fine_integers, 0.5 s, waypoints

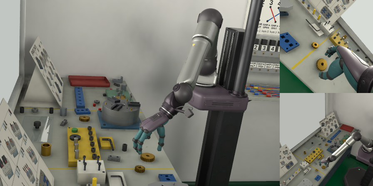R 442 467 43, 0 0 -100, 98 20 0, 67, tips 15 6 124, 23 88 125, 6 88 125, -10 40 66, -22 39 60. Base. Camera 830 1627 631, -26 -92 -30, -97 23 11
44241,46735,4255,19808,24349,15,6749,1471,574,12437,2332,8808,12521,627,8838,12499,-1005,4037,6565,-2163,3921,5956,0,0,0

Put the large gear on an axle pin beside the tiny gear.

44282,46562,2824,19812,24344,14,6138,1470,971,12437,2332,8502,12521,627,8532,12499,-1011,4040,6576,-2063,3921,5906,0,0,0
